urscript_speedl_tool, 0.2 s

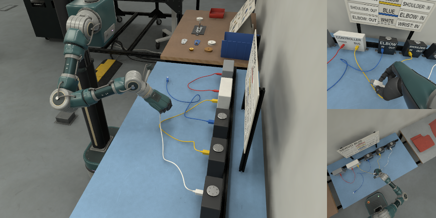R -15 753 948, 16 89 43, 86 9 -50, 4, tips 17 34 124, 16 60 125, 6 45 63, -10 43 56, -22 41 51. Base. Camera 845, -2 63 78, 100 3 0

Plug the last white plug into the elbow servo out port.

speedl(in_tool([0.003, 0.140, -0.023, -0.28, -0.09, 1.24]), a=5)
rq_move(255)
set_thumb([-0.001, 0.020, -0.010])
set_index([0.002, -0.020, -0.009])
set_middle([0.000, 0.000, 0.000])
set_ring([0.000, 0.000, 0.000])
set_little([0.000, 0.000, 0.000])
set_base([0.000, 0.000, 0.00])
